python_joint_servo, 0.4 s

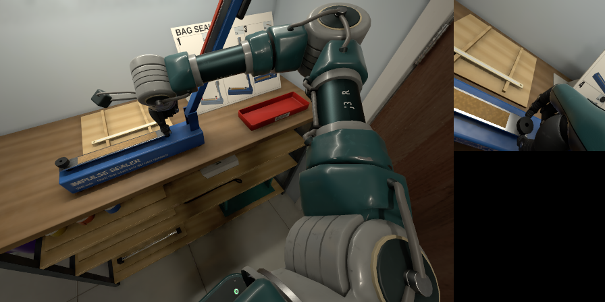R joints 114 49 -112 116 -115 77 -91, 548 -157 99, 0 1 -100, 95 -32 -1, 17, tips 14 25 124, 16 70 125, 6 45 63, -10 41 56, -22 41 51. Torso joints 514. Base. Camera 114 -51 471, 51 -40 -77, -62 -79 0
arm.servo_j([1.990, 0.853, -1.952, 2.019, -2.002, 1.341, -1.586])
arm.gripper.move(0.017)
arm.move_thumb(0.014, 0.025, 0.124)
arm.move_index(0.016, 0.070, 0.125)
arm.move_middle(0.006, 0.045, 0.063)
arm.move_ring(-0.010, 0.041, 0.056)
arm.move_little(-0.022, 0.041, 0.051)
torso.move(0.514)
base.move(0.000, 0.000, 0.000)

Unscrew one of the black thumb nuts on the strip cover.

arm.servo_j([1.964, 0.565, -1.963, 1.766, -1.741, 1.798, -0.810])
arm.move_thumb(0.015, 0.026, 0.125)
arm.move_index(0.015, 0.069, 0.125)
arm.move_middle(0.006, 0.044, 0.073)
arm.move_ring(-0.010, 0.040, 0.064)
arm.move_little(-0.021, 0.039, 0.058)
